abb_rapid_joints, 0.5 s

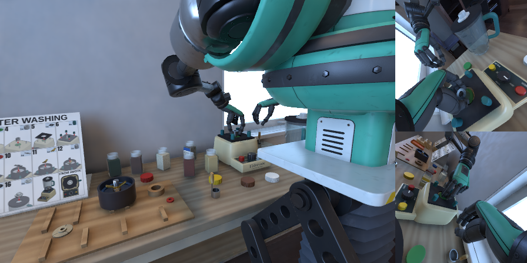R joints -62 139 14 77 -148 -45 -120, 539 -271 150, 12 24 -96, 42 87 26, 10, tips 15 35 124, 21 59 125, 4 60 125, -12 60 122, -27 62 109. L joints 73 2 -81 49 101 -61 -57, 523 -115 123, 0 0 -100, 7 100 0, 21, tips 17 -28 124, 24 -64 126, 6 -64 125, -10 -43 56, -22 -42 51. Torso joints 340. Base. Camera -214 372 343, 90 -36 -24, -38 -92 -3
T_ROB_R: MoveAbsJ [-61.9,139.5,14.2,76.9,-147.6,-45.3,-119.7], vmax, fine, tool0;
T_ROB_R: g_MoveTo 9.6;
T_ROB_R: Set_thumb [15.2,34.7,124.4];
T_ROB_R: Set_index [20.8,59.0,125.3];
T_ROB_R: Set_middle [3.8,59.6,125.3];
T_ROB_R: Set_ring [-12.3,59.8,122.0];
T_ROB_R: Set_little [-27.2,61.6,109.2];
T_ROB_L: MoveAbsJ [73.4,2.4,-81.1,49.3,100.9,-60.6,-57.4], vmax, fine, tool0;
T_ROB_L: g_MoveTo 20.9;
T_ROB_L: Set_thumb [17.0,-28.0,124.3];
T_ROB_L: Set_index [24.4,-63.7,126.0];
T_ROB_L: Set_middle [6.5,-64.1,124.8];
T_ROB_L: Set_ring [-10.4,-42.7,55.8];
T_ROB_L: Set_little [-22.0,-42.2,50.9];
Set_torso [340.3];
Set_base [0.0,0.0,0.0];

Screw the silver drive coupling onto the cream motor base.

T_ROB_R: MoveAbsJ [-62.1,139.6,14.3,76.7,-147.6,-45.4,-119.6], vmax, fine, tool0;
T_ROB_R: g_MoveTo 9.8;
T_ROB_R: Set_thumb [15.1,34.7,124.5];
T_ROB_R: Set_index [20.8,59.1,125.0];
T_ROB_R: Set_middle [3.8,59.4,125.0];
T_ROB_R: Set_ring [-12.4,59.8,122.1];
T_ROB_R: Set_little [-27.3,61.5,109.2];
T_ROB_L: MoveAbsJ [73.8,-2.3,-79.2,40.2,103.2,-66.6,-67.9], vmax, fine, tool0;
T_ROB_L: g_MoveTo 6.3;
T_ROB_L: Set_thumb [17.2,-50.5,116.6];
T_ROB_L: Set_index [21.7,-49.7,121.1];
T_ROB_L: Set_middle [6.1,-54.7,121.1];
T_ROB_L: Set_ring [-10.7,-42.3,56.3];
T_ROB_L: Set_little [-21.6,-42.3,50.6];
